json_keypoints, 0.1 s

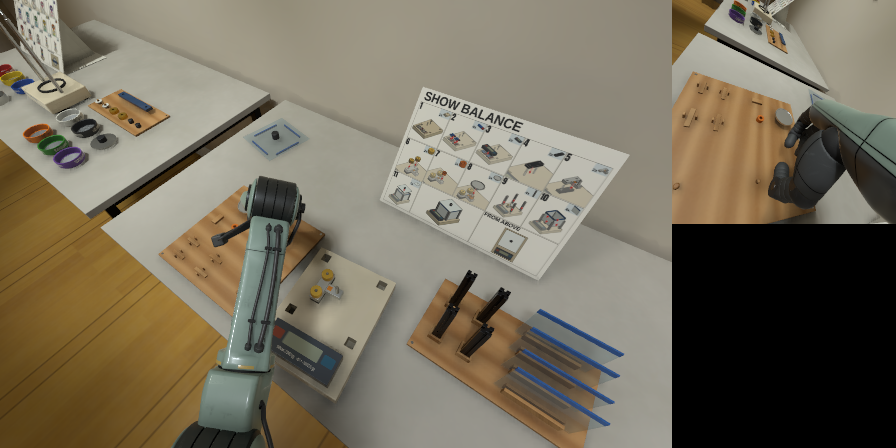R 461 518 74, -1 3 -100, 21 98 3, 15, tips 22 32 128, 23 80 130, 8 52 90, -13 48 80. Base. Camera 347 68 661, 34 50 -79, 80 -60 -3
{"arm": {"points": [461.1, 514.6, 193.8, 456.8, 501.3, 73.3, 464.2, 535.3, 74.3], "thumb": [22.0, 32.4, 128.3], "index": [23.0, 80.3, 130.2], "middle": [8.1, 52.4, 89.8], "ring": [-13.3, 48.3, 79.9]}, "base": [0.0, 0.0, 0.000]}

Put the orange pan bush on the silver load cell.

{"arm": {"points": [446.8, 554.2, 185.6, 443.4, 541.5, 65.0, 451.7, 575.6, 66.3], "thumb": [22.1, 32.3, 128.2], "index": [22.9, 80.3, 130.3], "middle": [8.1, 52.5, 90.2], "ring": [-13.3, 49.0, 79.5]}, "base": [0.1, 0.0, 0.000]}
